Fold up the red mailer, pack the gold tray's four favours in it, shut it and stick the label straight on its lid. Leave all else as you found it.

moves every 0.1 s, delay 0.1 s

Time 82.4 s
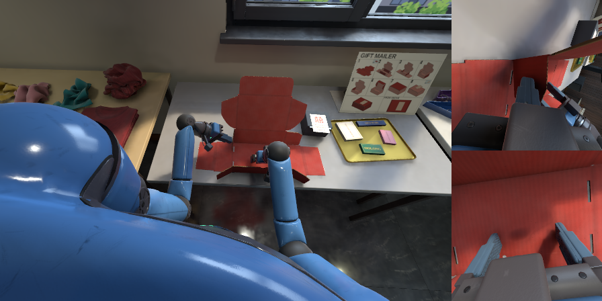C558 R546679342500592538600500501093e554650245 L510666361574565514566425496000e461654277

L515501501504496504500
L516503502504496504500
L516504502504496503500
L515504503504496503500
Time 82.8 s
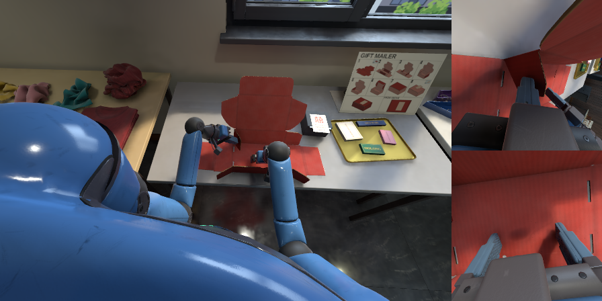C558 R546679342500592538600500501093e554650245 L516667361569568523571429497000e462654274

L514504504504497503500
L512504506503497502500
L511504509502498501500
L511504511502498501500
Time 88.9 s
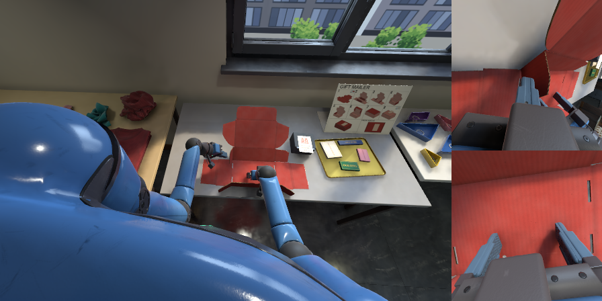C558 R546725343499593538600500501093e554650245 L503710367564574522576436496000e460654276

hold
hold
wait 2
R501512499 L502501502 B501499502
R502512498 L503501501499501500500 B501499504
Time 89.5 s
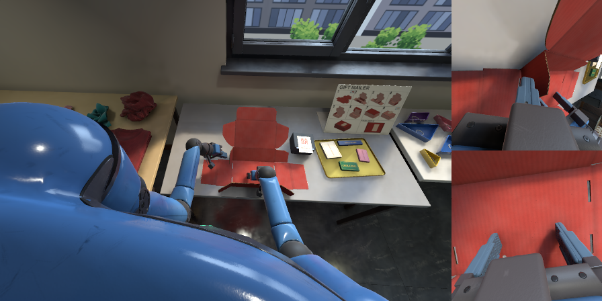C558 R546725343499593538600500501093e554650245 L503710367564574522576436495000e460654276

R503512497499500500500 L504501501 B502498506
R503512495499501500500 L506502500500502500500 B503498508
R504512494500501500500 L507502499500502500500 B504497511
R505512493500502500500 L508501499500502500500 B504496513
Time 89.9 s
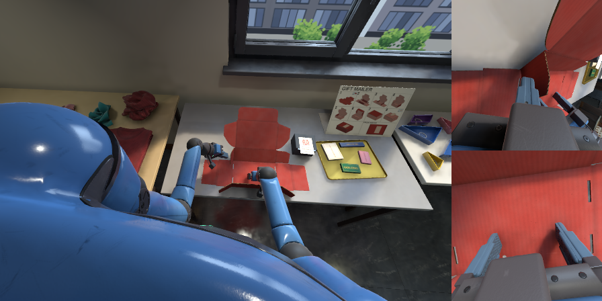C558 R547725341500593538600500499093e555651242 L505710366564574520576436494000e461654277

R505512492499502500500 L509501498500503500500 B505496514
R506512491499502500500 L510501498499503500500 B506496516
R507512490499503500500 L510501498499503500500 B506495517
R507512490499503500500 L511501497500504500500 B506494519
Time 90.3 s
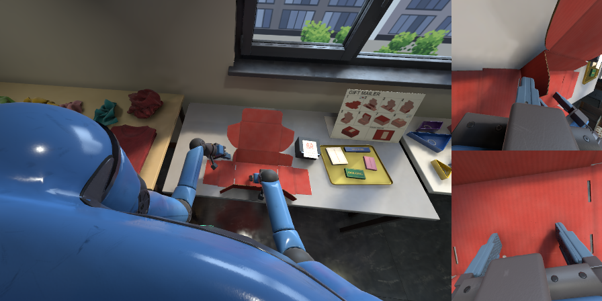C558 R550725338502593538600500495093e556652239 L509710365565574517576436491000e461654277

R507512489499503500500 L512501496500505500500 B507494520
R507512488500503500500 L512501496500504500500 B508494521
R507512488500504500500 L513501496500504500500 B508494522
R507512487499504500500 L513501495499505500500 B508494523
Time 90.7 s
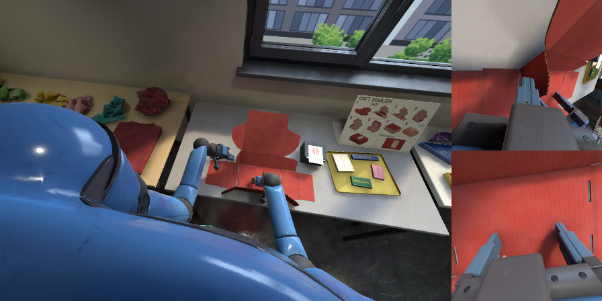C558 R553725333504593538599500489093e556653234 L513710363566574514575436486000e462654278

R507512487499504500500 L512501495499505500500 B508494523
R507512487499504500500 L512501495500504500500 B508493523
R506512487500504500500 L513501494500504500500 B508493524
R506512487500504500500 L513501494500505500500 B508494523
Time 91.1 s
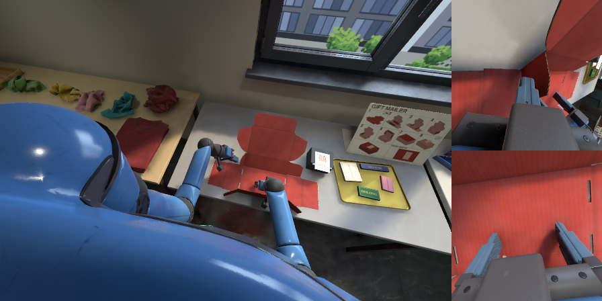C558 R556725327507593537598500482093e556654228 L519710360566574509574436481000e463653278

R505512487499503500500 L512501494500505500500 B508494523
R505512488499503500500 L511501494499504500500 B507494522
R504512488499503500500 L510502495499504500500 B507494521
R503512488500503500500 L510501495500504500500 B507494520
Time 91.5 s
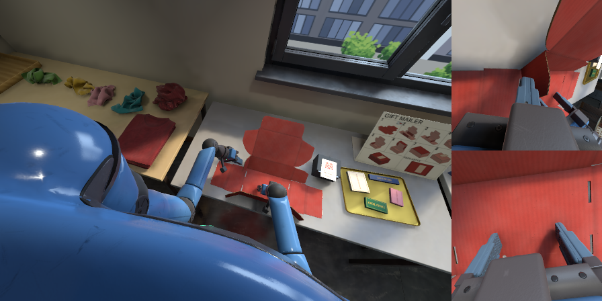C558 R559725321509593536597500476093e557655222 L524710356567574504573436476000e464653278

R503512489500503500500 L510501494500504500500 B507494519
R503512490499503500500 L509501494500504500500 B506495518
R502512491499503500500 L508501496500503500500 B506496516
R501512492499502500500 L506501497500502500500 B505496514
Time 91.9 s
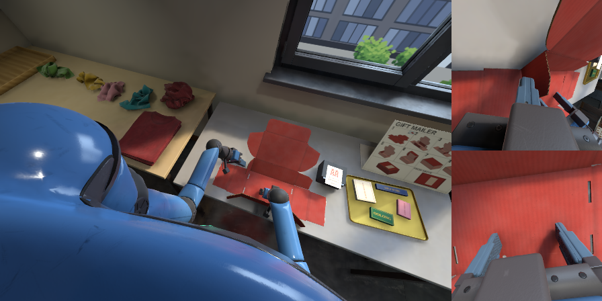C558 R562725317511593536595500470093e557655218 L528710353567574500571436472000e465653279

R501512494499502500500 L505501497499502500500 B504496513
R501512495 L505501497499502500500 B503497511
R500512496500501500500 L505501498500502500500 B503498509
R500512497 L503501500 B502498506
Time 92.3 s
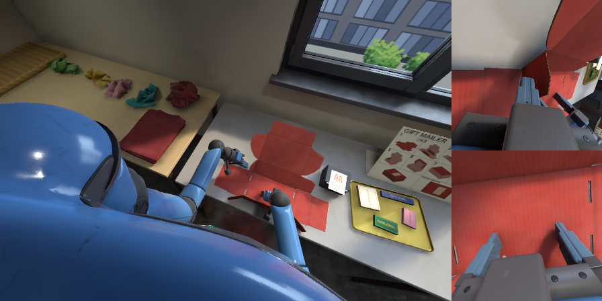C558 R563725313513593535594500466093e557655214 L531710351567574498570436469000e465653279

R499512499499500500500 L501501501 B502499504
R499512499 L501501501
hold
hold
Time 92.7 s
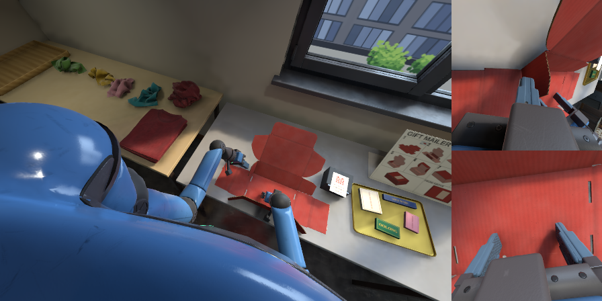C558 R563725312513593535594500465093e557655213 L532710350567574498570436469000e465653278

R500502501500500500500 L500497502499502503500
R501504501 L500493502498504506500
L501491502497504508500
L501491501497504509514
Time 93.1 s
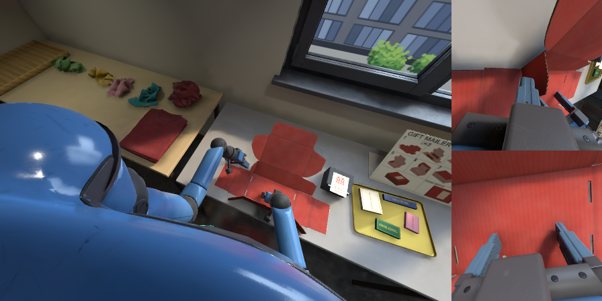C558 R563725311513593535594500465094e557655212 L532709350563577495572439468000e466653279

L501491501497505509508
L501491501497505509512
L501492501496506509500
L501492502496506510518
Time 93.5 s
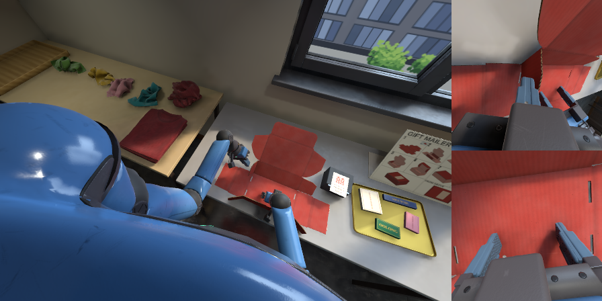C558 R563725311513593535594500465094e557655213 L532704350552585487577447465000e470651285

L502492502497506510500
L502493501497506510511
L502495501496505510500
L502496501496506511507
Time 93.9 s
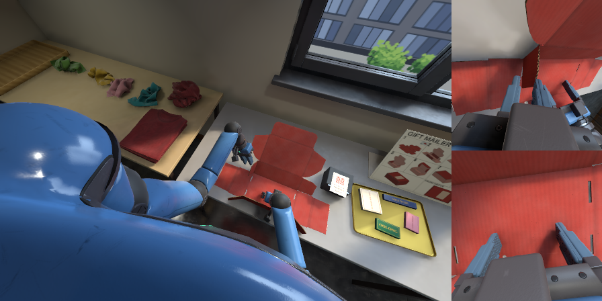C558 R563725311513593535594500465094e557655212 L533701351535591478582459460024e477647294

L503497501496507512500
L504497501496507513500
L505497501496507513500
L507497500495508514500
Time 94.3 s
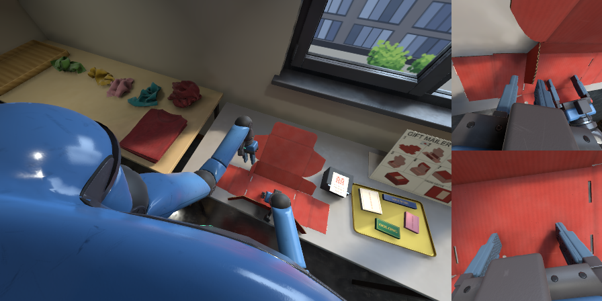C558 R563725311513593535594500465094e557655212 L534699351518594470584470454030e483643300

L507498499495508513500
L507498499496507512500
L506499498498505509500
L505500497499503506500
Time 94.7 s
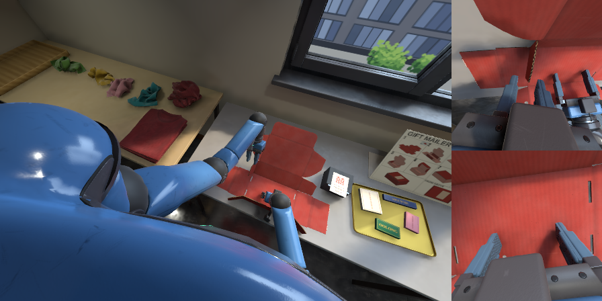C558 R563725311513593535594500465094e557655212 L536698350495593463583483446030e493634308

L501507496499501503500
L500513495
L498521492
L498525490
